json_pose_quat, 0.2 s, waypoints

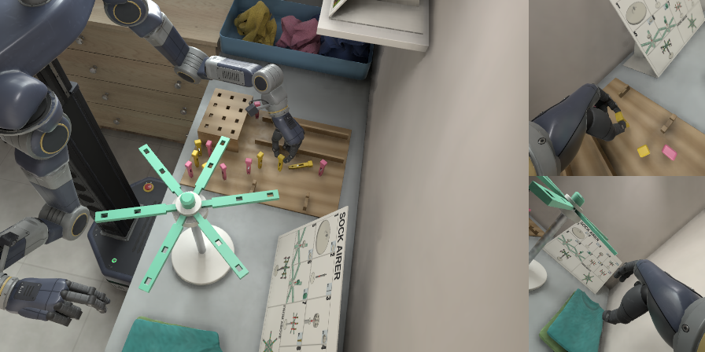R 255 -476 1049, 59 -2 -81, 79 21 57, 70, tips 15 4 125, 24 89 126, 6 89 125, -10 40 66, -21 39 60. L 537 90 894, -10 -25 -96, -92 39 0, 8, tips 15 -31 124, 16 -62 125, 6 -45 65, -10 -42 57, -21 -41 53. Base. Camera 623 -575 1893, -10 50 -86, 97 25 3
{"right": {"position": [0.255, -0.476, 1.049], "rotation": [0.246, 0.601, 0.738, 0.185], "gripper": 0.070, "thumb": [0.015, 0.004, 0.125], "index": [0.024, 0.089, 0.126], "middle": [0.006, 0.089, 0.125], "ring": [-0.010, 0.040, 0.066], "little": [-0.021, 0.039, 0.060]}, "left": {"position": [0.537, 0.090, 0.894], "rotation": [0.110, 0.549, -0.825, 0.076], "gripper": 0.008, "thumb": [0.015, -0.031, 0.124], "index": [0.016, -0.062, 0.125], "middle": [0.006, -0.045, 0.065], "ring": [-0.010, -0.042, 0.057], "little": [-0.021, -0.041, 0.053]}, "base": [0.000, 0.000, 0.000]}

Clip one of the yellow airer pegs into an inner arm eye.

{"right": {"position": [0.255, -0.476, 1.048], "gripper": 0.071, "ring": [-0.010, 0.041, 0.066]}, "left": {"position": [0.538, 0.089, 0.895], "gripper": 0.000, "thumb": [0.016, -0.037, 0.122], "index": [0.016, -0.056, 0.123], "ring": [-0.010, -0.043, 0.057]}}
